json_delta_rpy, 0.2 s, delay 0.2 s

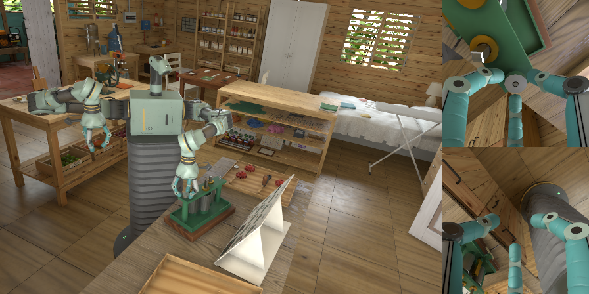R 410 -285 328, 0 0 -100, -96 29 0, 46, tips 0 -31 147, 27 16 147, -27 15 146. L 604 69 188, 0 0 -100, 83 56 0, 35, tips 0 25 146, 22 -12 146, -23 -13 146. Base. Camera 1612 -158 910, -85 30 -43, 28 95 10

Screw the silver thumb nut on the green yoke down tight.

{"left": {"position": {"x": -0.3, "y": -0.1, "z": -0.3}, "rotation": {"roll": 0.0, "pitch": 0.0, "yaw": 25.0}, "grip": 0.26}}
